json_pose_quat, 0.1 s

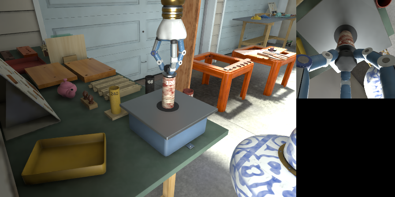R 475 104 145, 0 0 -100, -88 -47 0, 31, tips 0 -23 146, 21 12 146, -21 12 147. Camera 39 538 357, 69 -55 -47, -62 -78 0
{"arm": {"position": [0.475, 0.104, 0.145], "rotation": [0.002, 0.856, -0.516, -0.001], "gripper": 0.031, "thumb": [0.000, -0.023, 0.146], "index": [0.021, 0.012, 0.146], "middle": [-0.021, 0.012, 0.147]}}

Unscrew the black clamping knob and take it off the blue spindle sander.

{"arm": {"position": [0.476, 0.104, 0.147], "rotation": [0.002, 0.910, -0.414, -0.001], "gripper": 0.016, "thumb": [0.000, -0.007, 0.139], "index": [-0.001, -0.001, 0.135], "middle": [0.001, 0.000, 0.135]}}
